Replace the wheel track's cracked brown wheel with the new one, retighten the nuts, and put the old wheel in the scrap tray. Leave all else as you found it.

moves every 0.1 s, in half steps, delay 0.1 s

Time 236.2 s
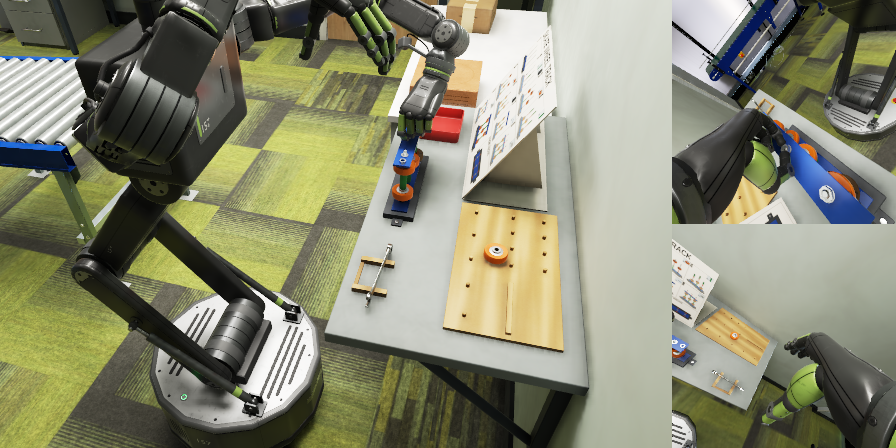C542 R500580428500600500596500473096t515488623i521606624m504606625r487607622l472604602e446571376 L537664506500600501553499585002t518465605i518442608m507456565r491460558l479460553e505606577

L502498502498398500500i501506497m500499498r499499499l500499499
L500498500498408498500t501496498e460478544
L500498500498422498500r500498499l500499499
L498498500498432500500t500496499l500499499e479472517
L498500500500434502500t500497499i501505498
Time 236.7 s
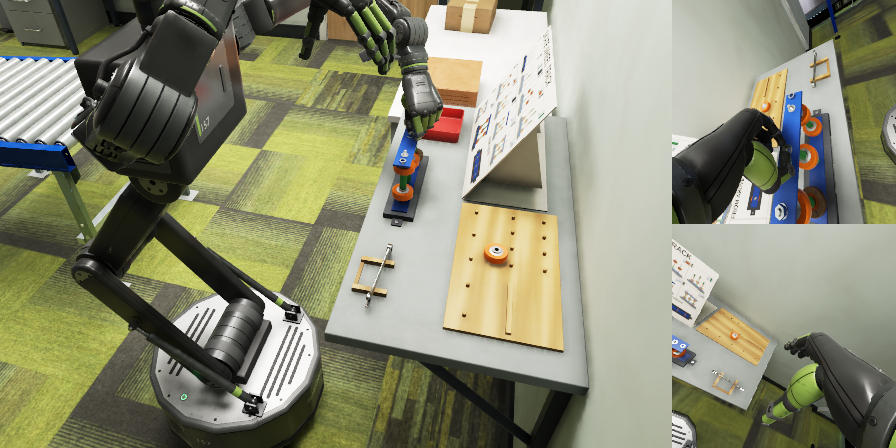C542 R500580429500600500596500473096t515488623i521606624m504606625r487607622l472604602e446571376 L537664507501600500471500596002t518466606i518442608m507455563r490458556l478459551e493600592

L496500499500434502500e493498507
L496500499500434500500i501504498e499520504
L498500500500434500500
L498502500500428500500t501497499i501503498
L498502500502418500500i500503498m500500501r500500501l500500501
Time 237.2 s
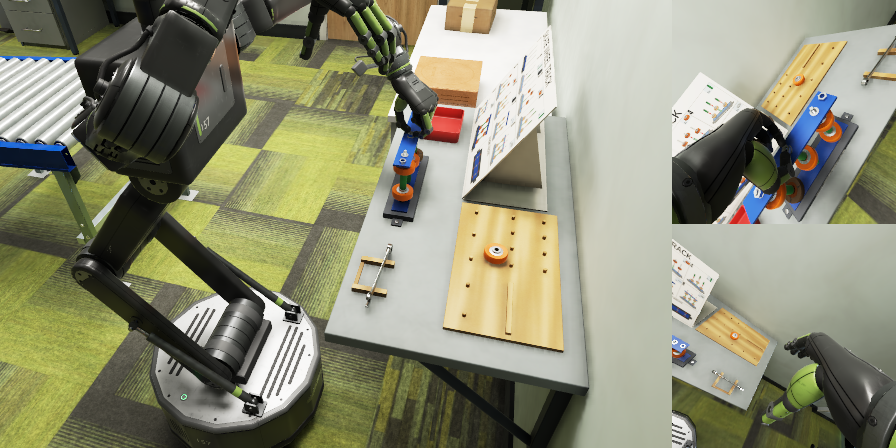C542 R500580429500600500596500473096t515488623i521606624m504606625r487607622l472604602e446571376 L537664508500600500421500562002t518466606i519443608m507455563r490457556l478458551e492600594

L498502500502410500500t500498499
L498502500502398500500e554486428
L498502500502388500500t501497498
L498500500502384500500i501504498e560490396
L498500498502386500500t502496498
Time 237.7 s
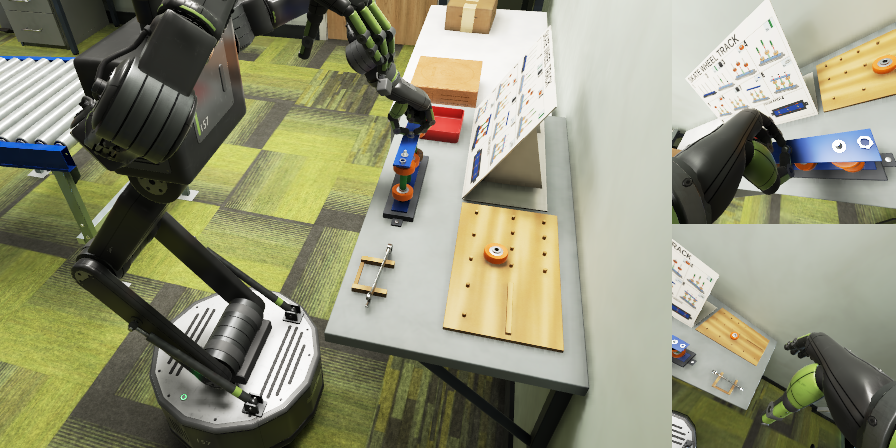C542 R500580428500600500596500473096t515488623i521606624m504606625r487607622l472604602e446571376 L536664508500600499403500475002t517466606i518443608m507455564r490457557l478458552e502598579

L498500498504384501500m500500499r500500499e541490397
L496500497504384503500l501500499e526458393
L496500497504386503500e514448401
L498500498502398500500t501497499i500503499e506464424
L498498500502440500500t500499500i500501500l500500501
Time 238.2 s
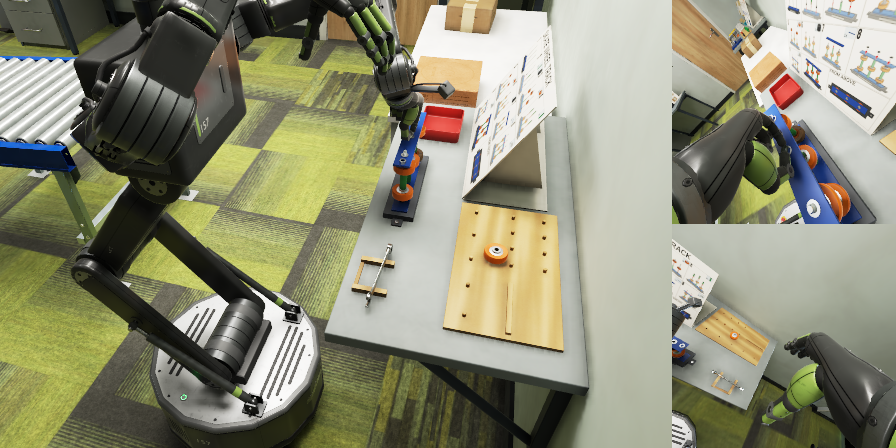C542 R500580428500600500596500473096t515488623i521606624m504606625r487607622l472604602e446571376 L535664508501600500473500404002t517466606i519442608m507455563r490457556l478458551e511590553

L498500502t500502500i500499499m500500501r500500501
Lt500505500i500497499
Lt500507500i499493499m500500502
Lt500505501m500501505r500500503l500500503
Lt501501501m500500506r500501504l501502505
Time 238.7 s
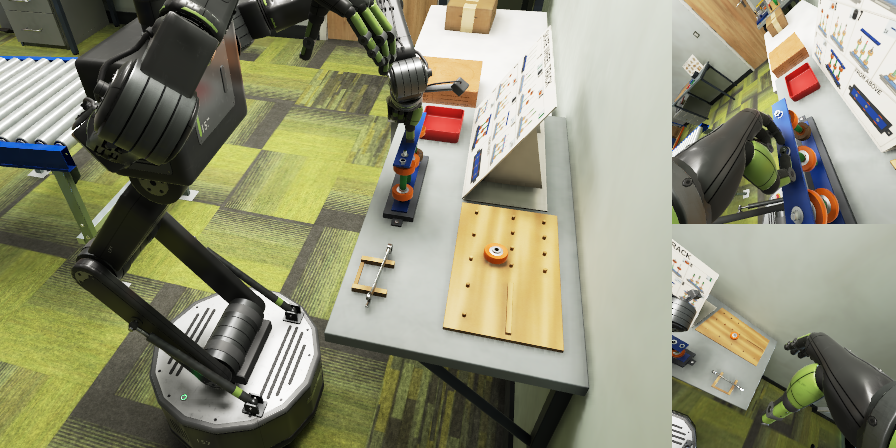C542 R500580428500600500596500473096t515488623i521606624m504606625r487607622l472604602e446571376 L536664508501600500489501401010t516472606i518437607m507455565r490458557l478458552e512589549

Li500499501m500500506l500501503
L498498500500514500500m500500505l500501502
L500498502500556500500m500501504r500500502l500500502
L502498502500596500500e485476544
L502498502500614500500r500500502
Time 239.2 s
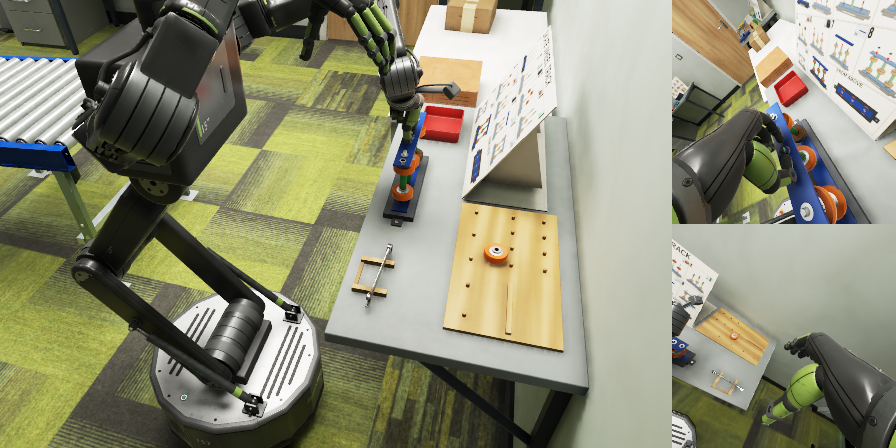C542 R500580428500600500596500473096t515488623i521606624m504606625r487607622l472604602e446571376 L536664508500600501462501408011t517471607i518435608m507456573r490458562l478460557e511588551

L502498502500616500500r499500502l500500501
L502498502500616500500e466498596
L502498500500616502500r500500502e458518609
L502498498500618502500r500501501l501501501
L500498500498612500500r500501501
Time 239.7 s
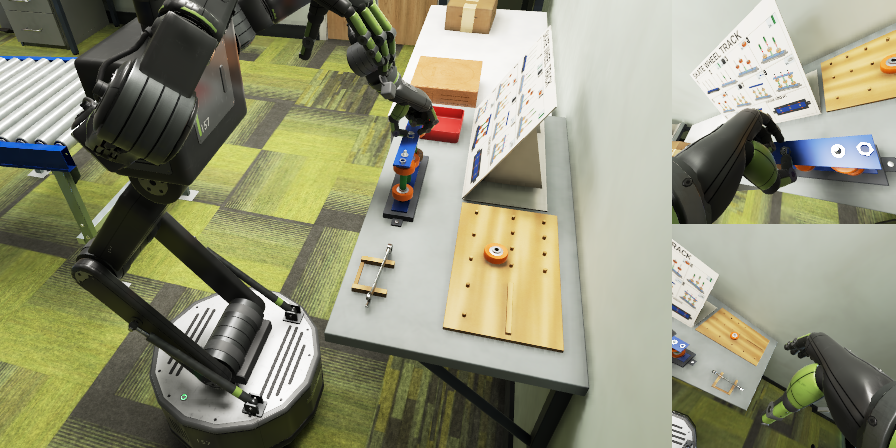C542 R500580428500600500596500473096t515488623i521606624m504606625r487607622l472604602e446571376 L537664508499600501400499491011t517471607i518435608m507457574r490459565l478460558e503586573

L500496500498598498500r500501501
L500498500498586500500
L500500498498578502500e475502528
L501498496498568500500
L500496498498562500500e494514511
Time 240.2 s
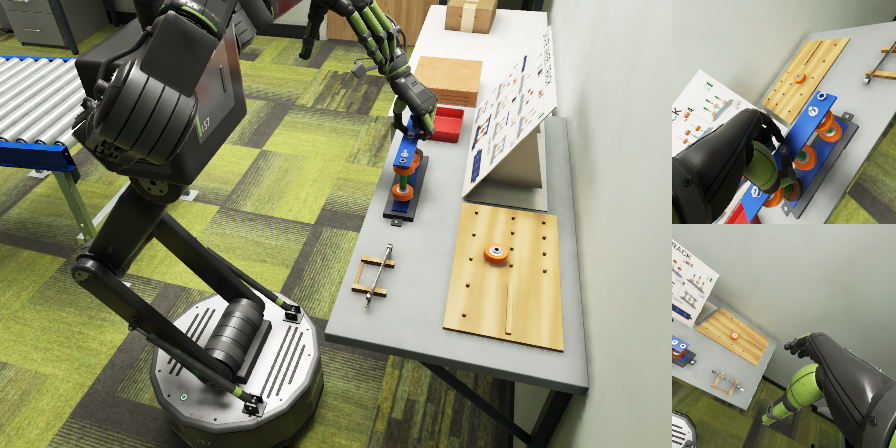C542 R500580428500600500596500473096t515488623i521606624m504606625r487607622l472604602e446571376 L537664507500600501428499569011t517471607i518435608m507457574r490460566l479461559e492592591

L500496498498562500500e500538512
L500498498500564500500e507554509
L498498498500568500500e514560498
L498498498500572500500e520560489
L496498497500580500500e529554474
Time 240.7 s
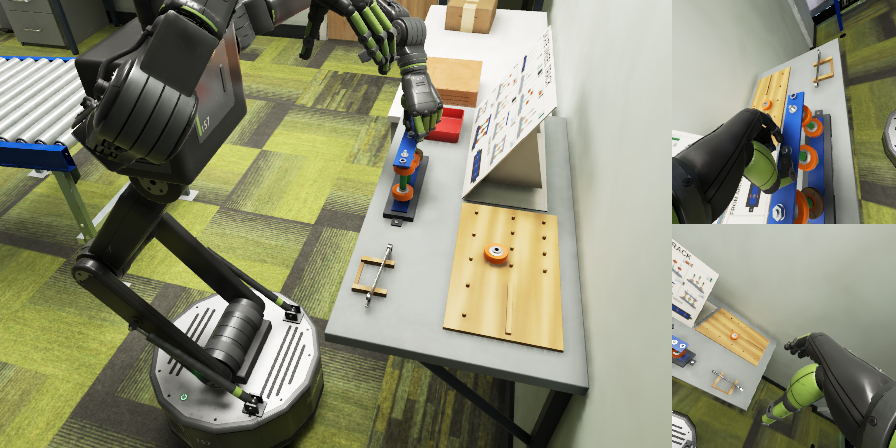C542 R500580428500600500596500473096t515488623i521606624m504606625r487607622l472604602e446571376 L537664507500600500480500598011t517471607i518435608m507457574r490460566l479461559e493602592

L494498497500598500500
L494498497500612500500
L497496495500616500500
L495498495500618500500e557504402
L494498497502618498500e549490397
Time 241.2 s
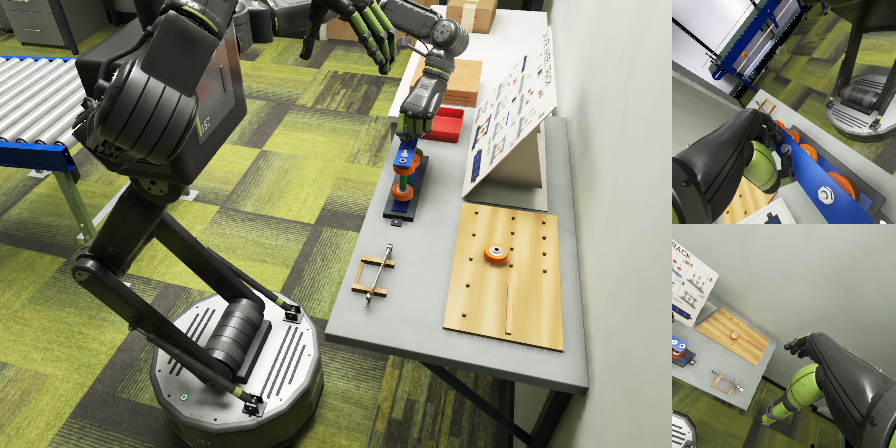C542 R500580428500600500596500473096t515488623i521606624m504606625r487607622l472604602e446571376 L536664506500600499568500573011t517471607i518435608m507457574r490460566l479461559e504611578

L496498501502618498500
L496496501502618498500e529484408
L494498501502618498500e520460418
L495496503503616496500e512440429
L497494506504598499500e505448446
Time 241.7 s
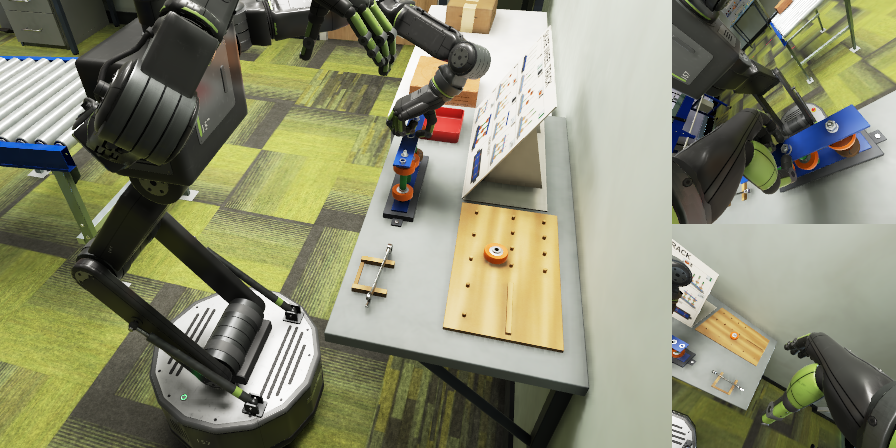C542 R500580428500600500596500473096t515488623i521606624m504606625r487607622l472604602e446571376 L535664506500600499596500472011t517471607i518435608m507457574r490460566l479461559e513607555

L499494504504554499500
hold
hold
hold
hold
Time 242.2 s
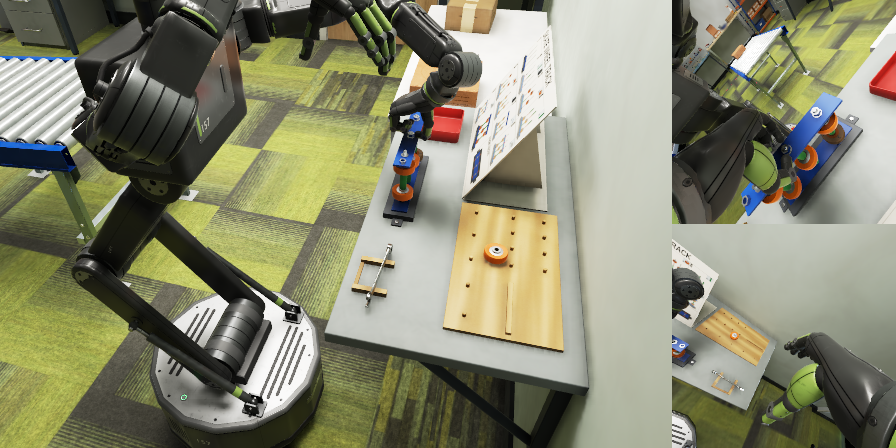C542 R500580428500600500596500473096t515488623i521606624m504606625r487607622l472604602e446571376 L535664506500600500581500441011t517471607i518435608m507457574r490460566l479461559e514600548

L498498502t500496500i500504500
Lt500495500i500505500
Li501505500
Li501504500
Lt500499500
Lt500502499
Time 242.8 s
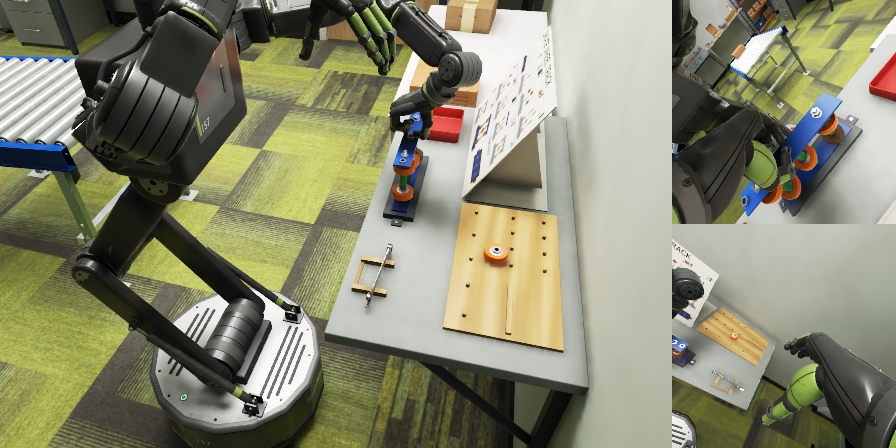C542 R500580428500600500596500473096t515488623i521606624m504606625r487607622l472604602e446571376 L535664506500600500581500441003t517467607i518440608m507457574r490460566l479461559e514600548

Lt500500498i500503498r500500499
Lt501496497i501506496m500500497r500500497l500500497
Lt501494497i501507496l501500497
Lm500500497r500500497
L498498500500498500500t500494498i501508496m500500497r500500497l501499498
L500502500500462500500m500500497l500500498
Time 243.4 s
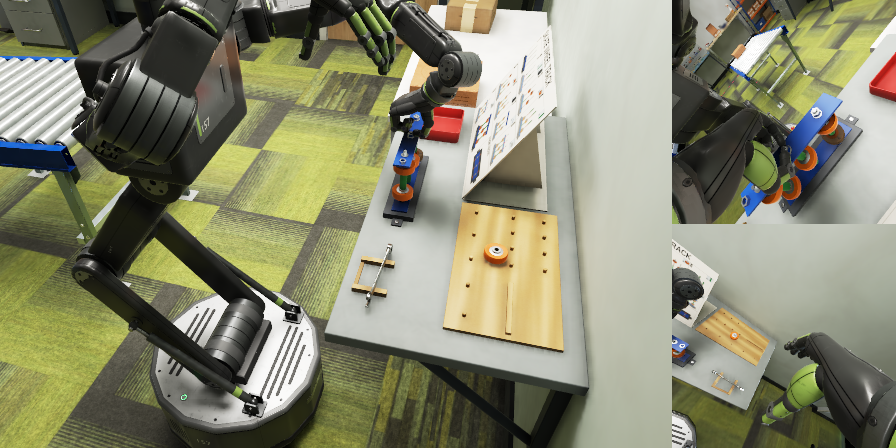C542 R500580428500600500596500473096t515488623i521606624m504606625r487607622l472604602e446571376 L535664507500600500581500442002t518466605i518442608m507457571r490460563l479461557e514600548

L500504498498416500500m500500497r500500497l500500498e497514528
L502506498498390500500m500500497r500500497l500500498
L502506500500382500500e485508566
L502506500500382500500m500500497r500499498l500499498
L502504500500382500500e469502590
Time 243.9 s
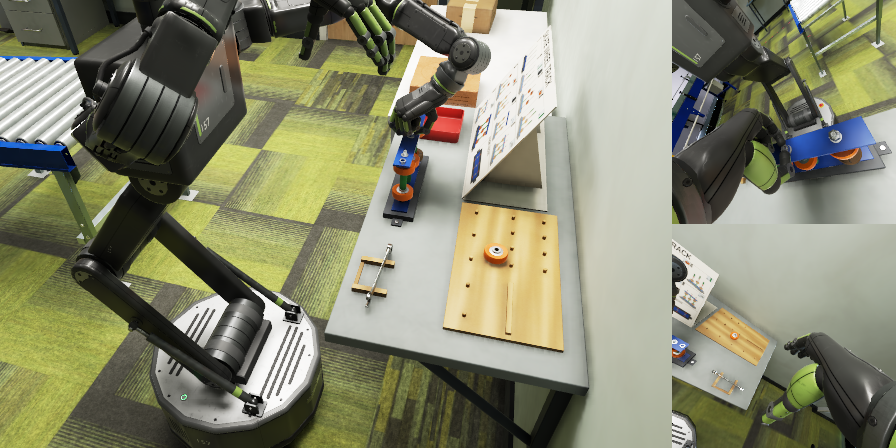C542 R500580428500600500596500473096t515488623i521606624m504606625r487607622l472604602e446571376 L536664506500600500599500511002t518465605i518442608m507456566r490460559l479460553e512602558

L502504500498382500500
L502506500498382500500m500499498r500499499l500499499e452494594
L502506502498384500500
L502506502500390500500e448482572
L502506502500404500500i502509496r499499499
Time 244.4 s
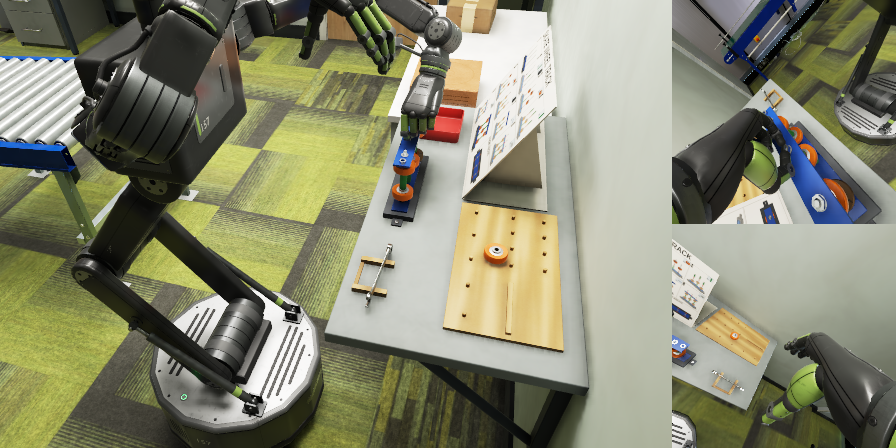C542 R500580429500600500596500473096t515488623i521606624m504606625r487607622l472604602e446571376 L537664506501600501537499593002t518465605i518442608m507456563r490459557l478459552e501601582

L500504500498420500500e466476535
L500504500498432500500
L500506500500436500500
L500506500500438500500e489486508
L498506500500440500500e492508511
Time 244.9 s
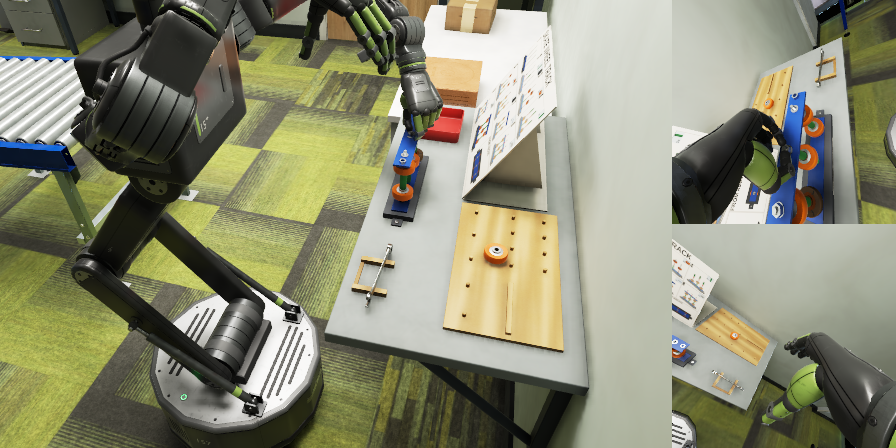C542 R500580429500600500596500473096t515488623i521606624m504606625r487607622l472604602e446571376 L537664507500600500465500594002t519466605i519442608m507455563r490458556l478459551e492594591

L498508500500440500500t499495498i501507496r500499499e499524508
L500508500502438500500e505532505
L500506500502426500500e518540491
L500506500500414500500
L500506500500404500500
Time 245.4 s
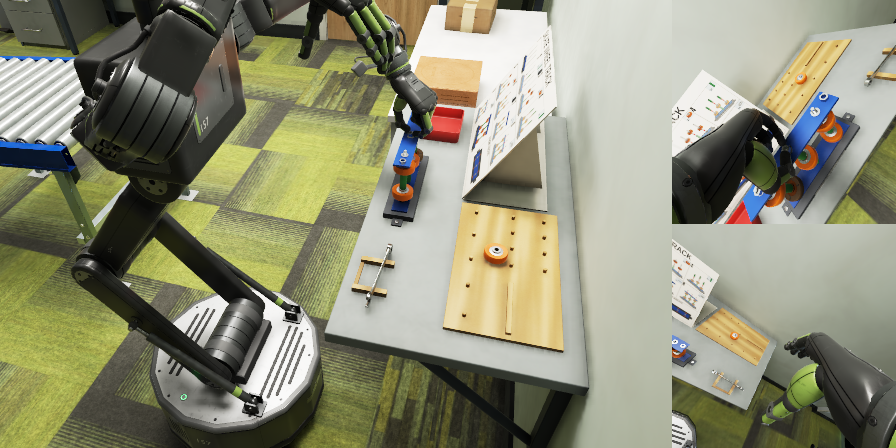C542 R500580429500600500596500473096t515488623i521606624m504606625r487607622l472604602e446571376 L537664508500600501419500558002t518466605i519442608m507455563r490457556l478459551e492599593

L498506500500394500500
L498506500502386498500
L500506500502382500500e562496395
L500506498502382500500e552494391
L500508498502382500500e540476389
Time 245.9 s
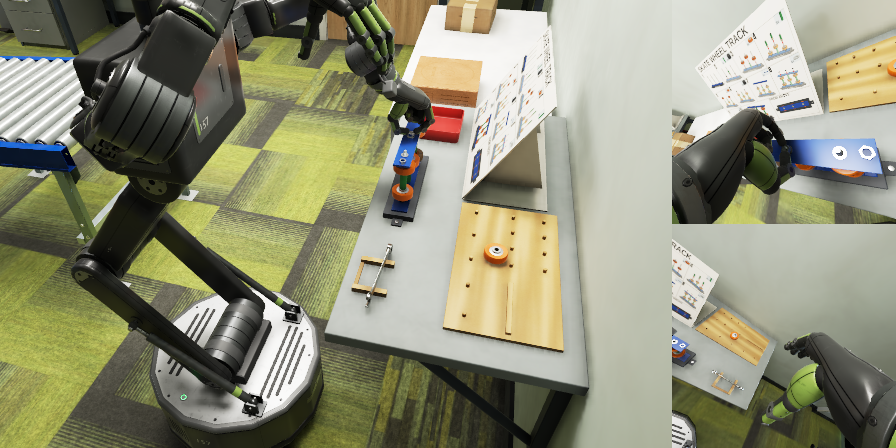C542 R499580428500600500596500473096t515488623i521606624m504606625r487607622l472604602e446571376 L536663508500600499407499464002t518466605i519442608m507455563r490457556l478459551e506599574

L500508500502382500500e525452395
L500506500502382500500e513442399
L500504500502402500500t501497500i500505498e505458422
L500504502502448500500t501500500i500501500
Lt500503501i500498500
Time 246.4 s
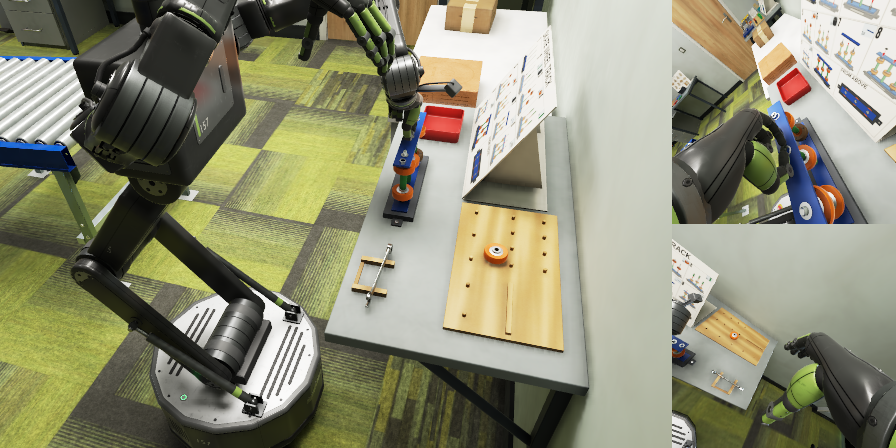C542 R500580428500600500596500473096t515488623i521606624m504606625r487607622l472604602e446571376 L535664507501600500483500402002t516465605i519441608m507455563r490457556l478459551e511589549

Lt500505502i500496500
Lt500506501i500495500
hold
Lt501501499i500497500m500501502r500501502l500500502
L498496500500498500500t501499500i499498500m500501506r500502504
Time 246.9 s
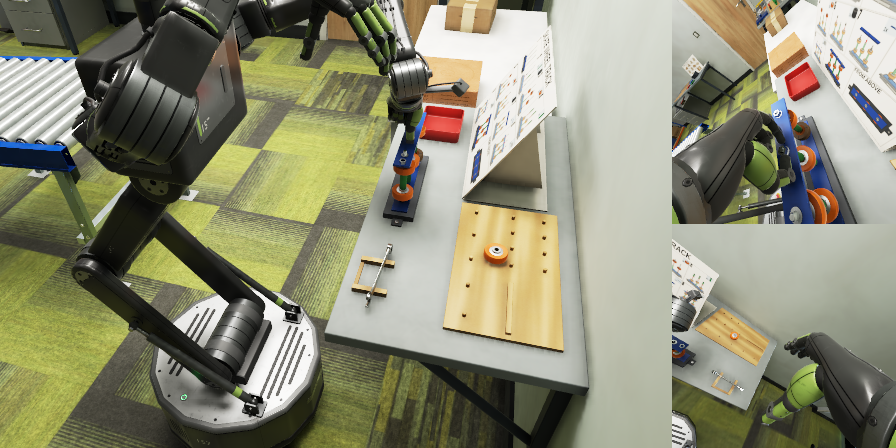C542 R500580428500600500596500473096t515488623i521606624m504606625r487607622l472604602e446571376 L536665508500600500489500401010t516471606i519437608m507455563r490457556l478459551e512589548

L498498500500520500500t501499501m500501508r500501503l501502505
L500500502500568500500t501500501m500501507r500501506l500501503e490482525
L501498504500602500500m499500505l501503504
L501496506500614500500m499499503r500500504l501501503
L501498504500616500500m500499502r500500502e472490585
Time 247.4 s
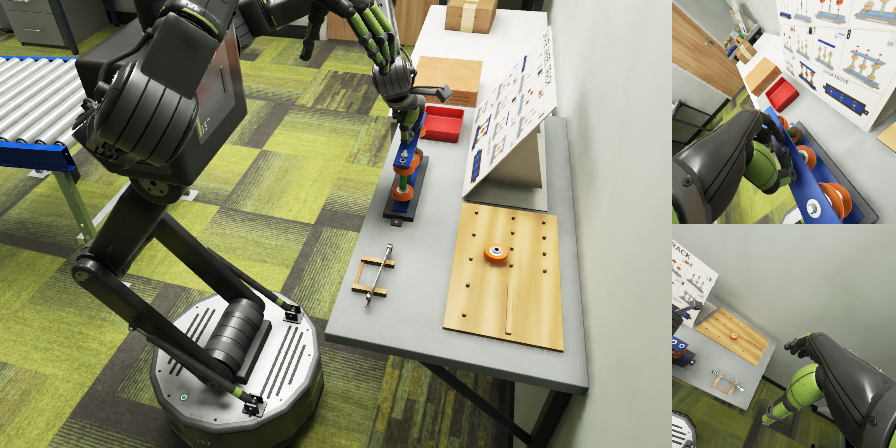C542 R500580428500600500596500473096t515488623i521606624m504606625r487607622l472604602e446571376 L536665508500600500448500414010t517471606i518435608m507457572r490459563l478460556e510586554

L500500500500616500500r500500502l500500502e467510600
L502498498500616500500m500500501
L502498500500616500500l500500501
L502498500498610500500
L500498500498594500500
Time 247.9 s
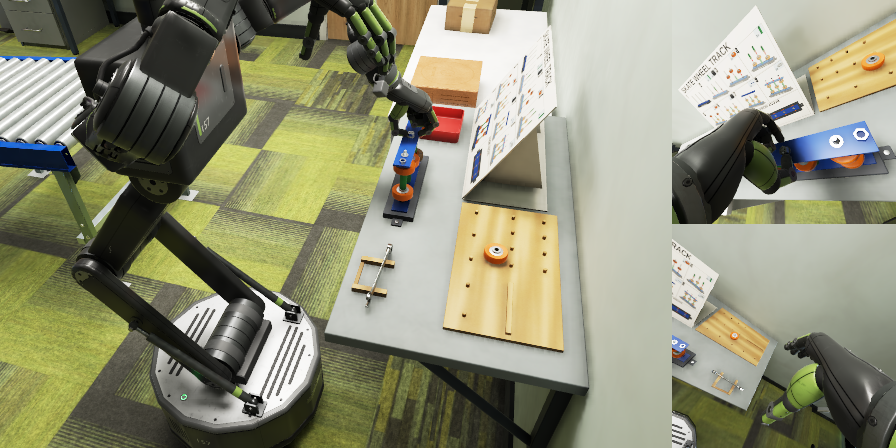C542 R500580428500600500596500473096t515488623i521606624m504606625r487607622l472604602e446571376 L537665508500600501400500506011t518471606i518435608m506456574r490459566l478461559e500588580

L500498498498582500500e467508543
L500498498500576500500
L502496498498566500500
L503496496498560500500e497516508
L500498498500560500500e503536509
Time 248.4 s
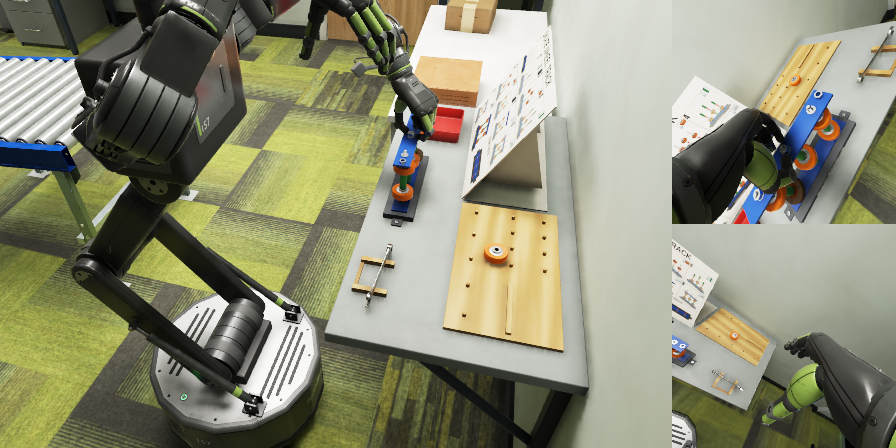C542 R500580428500600500596500473096t515488623i521606624m504606625r487607622l472604602e446571376 L537665507500600501432500574011t518471606i518435608m506456574r490459566l478461559e492591591

L498498498500562500500e507556509
L498498498500566500500e514558498
L496498497500570500500e520558489
L496498497500578500500e528560476
L496500497500596500500
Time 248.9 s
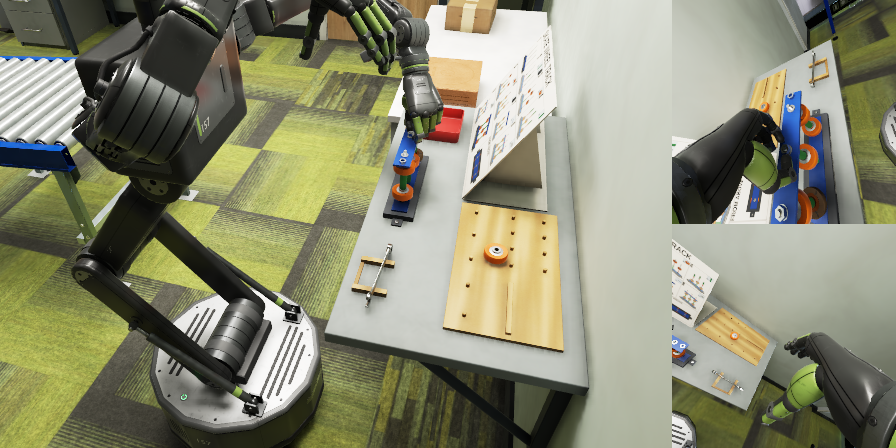C542 R500580428500600500596500473096t515488623i521606624m504606625r487607622l472604602e446571376 L537664507500600501485499599011t518471606i518435608m506456574r490459566l478461559e494604591

L496500497500610500500
L497496495500616500500
L494496497500618500500e556504404
L492496499502618500500e549490401
L494496499502616498500e541484399
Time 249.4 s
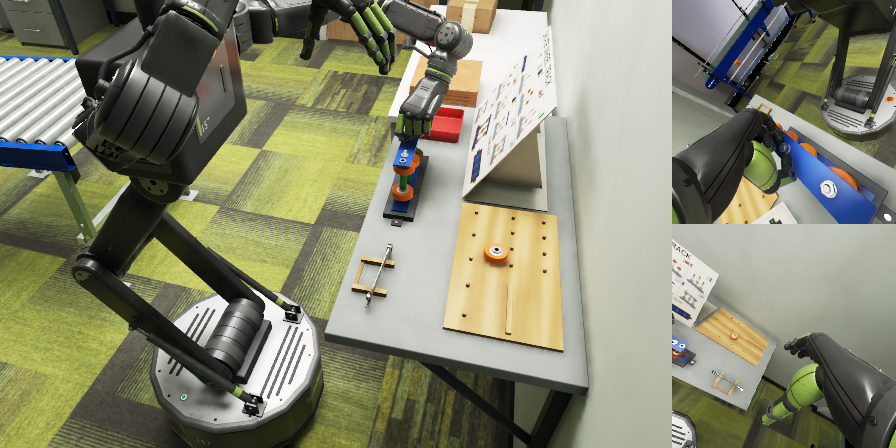C542 R500580428500600500596500473096t515488623i521606624m504606625r487607622l472604602e446571376 L537665506500600499575501566011t518471606i518435608m506456574r490459566l478461559e507611574

L496498499502618498500
L496498501502618498500e522472414
L497496504503618496500e514450427
L497496504503604496500e504448448
L497498504504560499500
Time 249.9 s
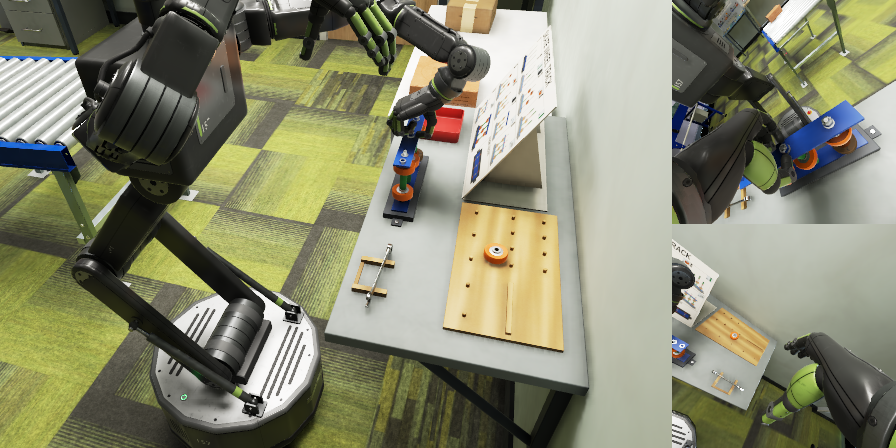C542 R500580428500600500596500473096t515488623i521606624m504606625r487607622l472604602e446571376 L535665506500600499593500464011t518471606i518435608m506456574r490459566l478461559e514605552

L499496504
hold
hold
hold
Lt500498500i500503500
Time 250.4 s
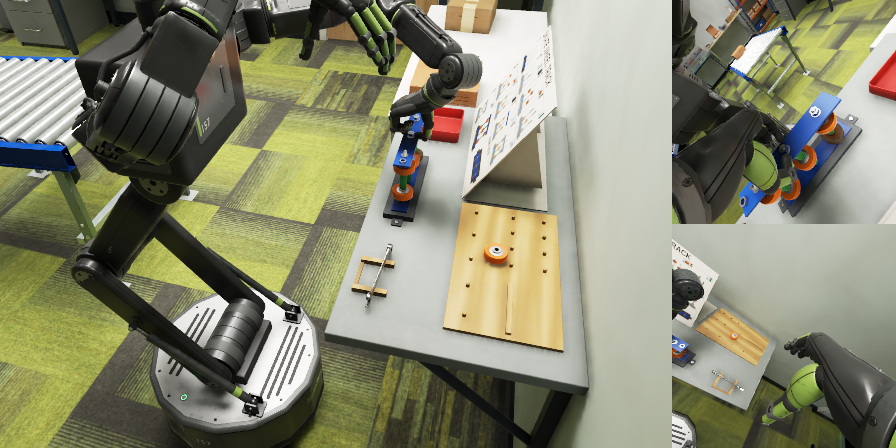C542 R500580428500600500596500473096t515488623i521606624m504606625r487607622l472604602e446571376 L535665507500600500581501441011t518471606i518435608m506456574r490459566l478461559e514602548

L498498500t500495500i500505500
Li500505500
Li500505500
hold
hold
Lt500501499i500503498
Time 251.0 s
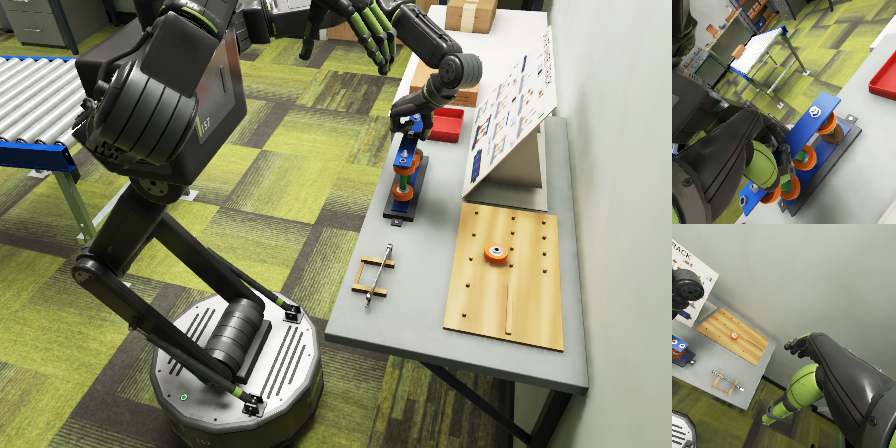C542 R500580428500600500596500473096t515488623i521606624m504606625r487607622l472604602e446571376 L535665507500600501581500441003t517467606i518441608m506456574r490459566l478461559e514601548

Lt500497498i501506497m500500497r500500498l501499498
Lt501495497i502508496r500500497
L500498500498466500500m500500497l501499497
L500498498498418498500t501493497i502508496m500500497r500500497e497510528
L500498498500390498500i501508496m500500497r500500497l500500498
L502496500500384500500t501494498m500500497l500500498e485506564
L502496500498382500500t500495498i500507497m500500497r500500497l500500498
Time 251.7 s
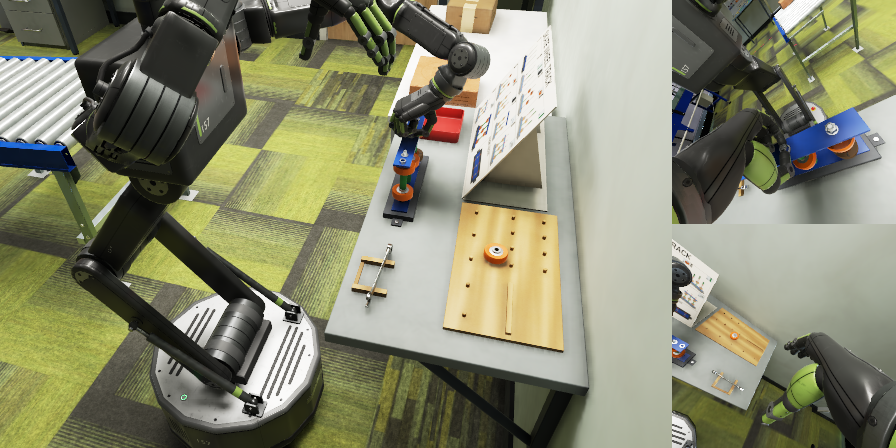C542 R500580428500600500596500473096t515488623i521606624m504606625r487607622l472604602e446571376 L536665506501600501600499498001t518465606i519443608m506456569r490459561l479460555e513603554

L502496500498382500500t501496498i501506497m500500497l500499498e469494588
L502498500498382500500m500500497r500499497l500499498
L504498501498384500500t501497499i501505498m500500497l500499498
L504498501498386500500t500498499i500504498m500499498r500499498l500499498e447490587
L502498502498390498500r500499499
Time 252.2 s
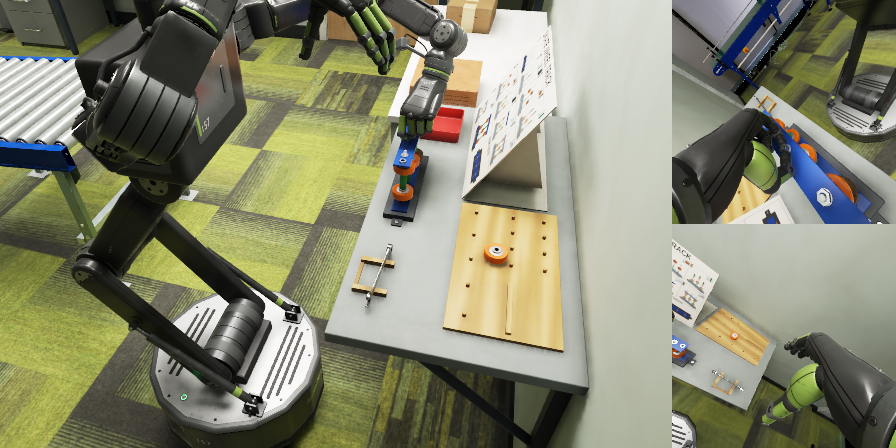C542 R500580428500600500596500473096t515488623i521606624m504606625r487607622l472604602e446571376 L537665506500600501548499588002t518466606i519442608m506456564r490458557l478459552e504603577

L502496502498402498500m500499501e454478555
L502496500498418500500r500500501l501500501
L500498500498430500500e474470522
L500498500498434498500
L500498500500436500500
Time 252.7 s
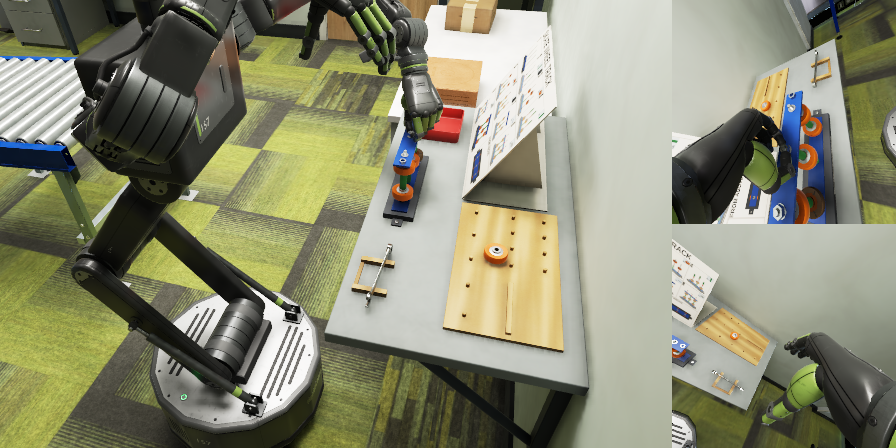C542 R500580428500600500596500473096t515488623i521606624m504606625r487607622l472604602e446571376 L537664507500600500470500595002t518466606i519443608m506455564r490458558l479459552e493596591

L498498502500440500500e493494505
L498498500500440500500e499520508
L500500500502436500500e508534501
L500498502502426500500e515538494
L500498502500414500500
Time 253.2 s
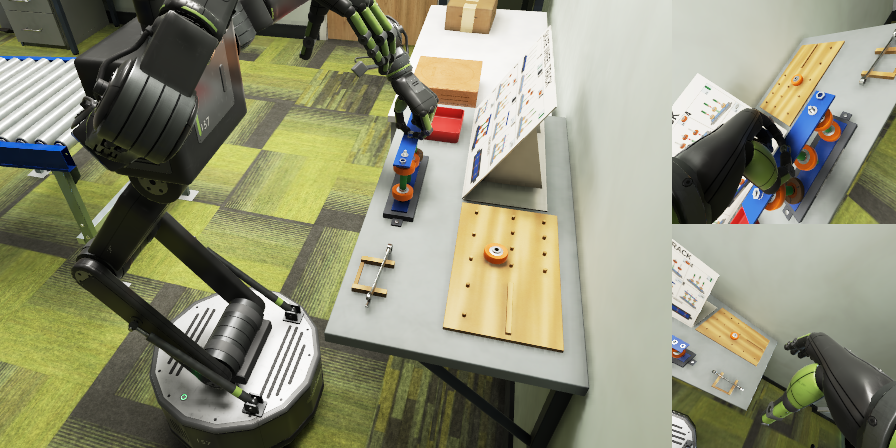C542 R500580429500600500596500473096t515488623i521606624m504606625r487607622l472604602e446571376 L537664508500600500422500563003t518467606i519443607m506455564r490458558l479459552e492596593

L498498502500402500500
L498498502502392498500
L500498500502384498500
L498498500502382500500e561490390
L498498500504382501500i500502499
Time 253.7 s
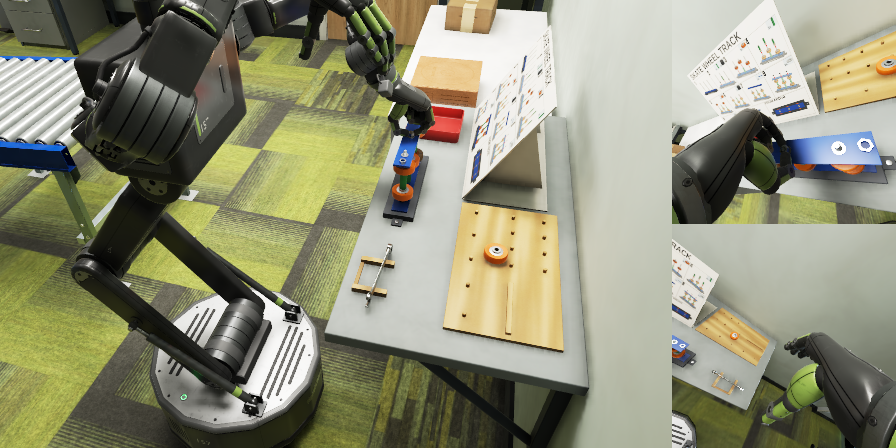C542 R500580428500600500596500473096t515488623i521606624m504606625r487607622l472604602e446571376 L536664508500600499404500472003t517467607i519443607m506455564r490458558l479459552e503599579

L498498500504382503500e538478391
L498498500502382502500e523454394
L498498502502382502500e512448405
L498496502504406501500t501498499i500501500
L498496502502452500500t500501500i500501500e503492468
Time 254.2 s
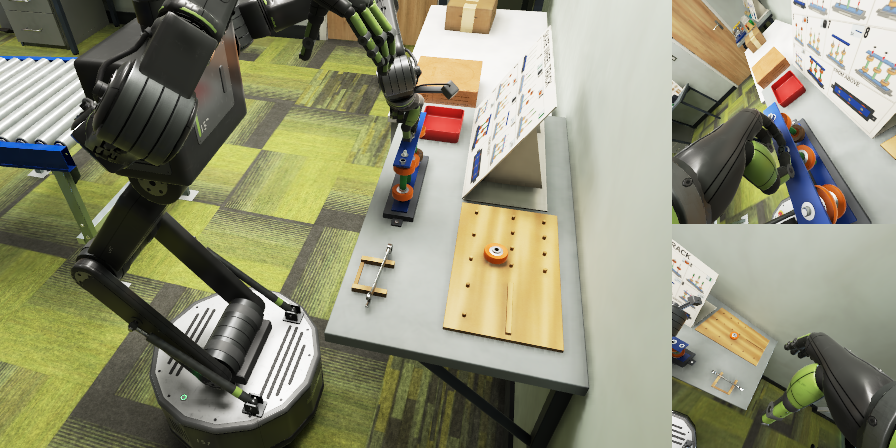C542 R500580428500600500596500473096t515488623i521606624m504606625r487607622l472604602e446571376 L536664507501600499478500402003t517467606i518443608m506455564r490458558l479459552e511591553

Lt500503500i500498499
Lt500505501i500496499
Lt500506501i499493500m500500502r500500502l500501502
L496498501502500502500t500504500m500501505r500501505l500500503
Lt501500499m500500506r500500504l500502505
